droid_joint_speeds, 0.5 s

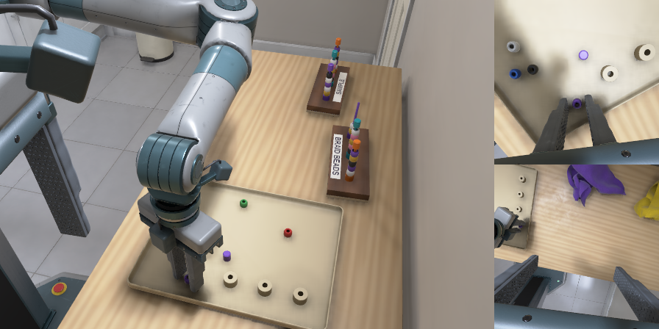R joints 120 56 -89 114 -63 107 -118, 479 -312 369, 0 0 -100, 0 -100 0, 128. L joints 81 9 -96 104 -101 85 -22, 496 -62 19, 0 0 -100, 89 -46 0, 29. Torso joints 751. Base. Camera 669 -450 655, -13 72 -68, 98 18 0

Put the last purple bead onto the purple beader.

[0.00, 0.00, 0.00, 0.00, 0.00, 0.00, 0.00, 0.00, 0.00, 0.00, 0.00, 0.00, 0.00, 0.00, 0.00, 1.00, 0.000, 0.000, 0.000, 0.000]
